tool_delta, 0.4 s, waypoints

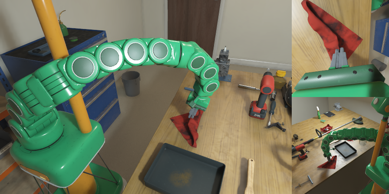R 188 642 716, -21 97 9, -88 -23 43, 2. Camera 1460, -4 58 81, 100 6 0

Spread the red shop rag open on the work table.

R500521532497500500516
